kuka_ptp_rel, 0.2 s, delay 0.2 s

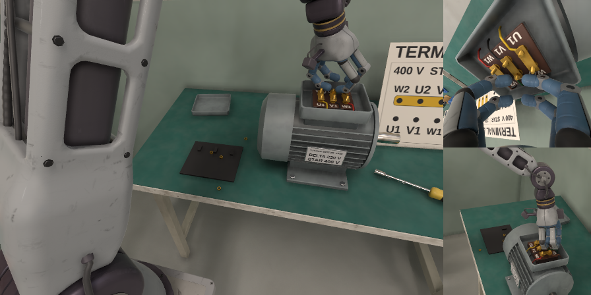R joints 27 25 94 -20 46 -69, 850 -339 234, 14 -35 -93, 58 78 -21, 13, tips 19 -14 131, 18 15 130, -18 14 131, -18 -14 130. Torso joints 305. Base. Camera 275 -214 535, 70 23 -68, 25 -96 -7

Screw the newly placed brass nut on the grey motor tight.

PTP_REL {A1 0.03, A2 -0.04, A3 0.13, A4 0.02, A5 -0.17, A6 -0.25}
GRIP(12.0)
SET_thumb({thumb_x 0.0, thumb_y 2.0, thumb_z 0.0})
SET_index({index_x 0.0, index_y -2.2, index_z 0.0})
SET_middle({middle_x 0.0, middle_y -1.6, middle_z -0.1})
SET_ring({ring_x 0.0, ring_y 1.5, ring_z 0.0})
